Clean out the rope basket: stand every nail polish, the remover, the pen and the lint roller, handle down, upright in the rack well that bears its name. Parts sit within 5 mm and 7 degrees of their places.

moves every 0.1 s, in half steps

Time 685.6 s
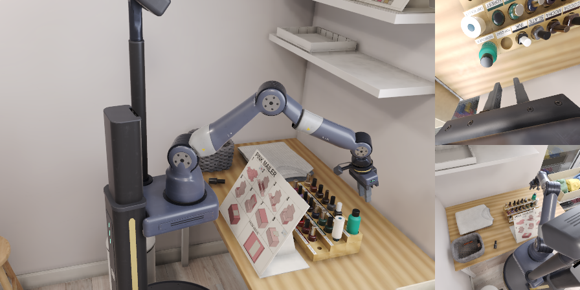C526 R644710581528595514468496595028e551619584

R506528515507466496500
R504530515507466496500
R504530515507468494500
R504530515509468493500
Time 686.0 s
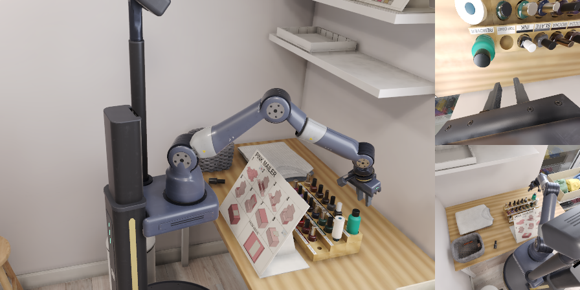C526 R646717585527593526445493583028e555625582

R504530515508468491500
R504528515509468489500
R504526515509468489500
R504526513509468487500
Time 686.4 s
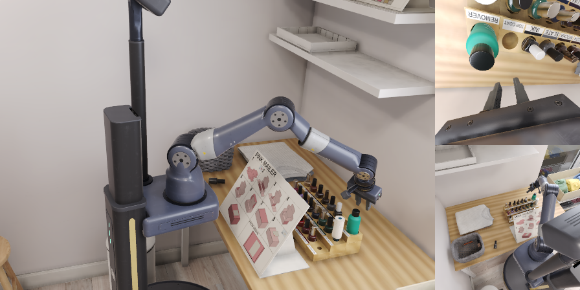C526 R647723588525589538426493566028e558631580

R506526513508468485500
R506522513508472485500
R503520512508476485500
R503516510506478486500
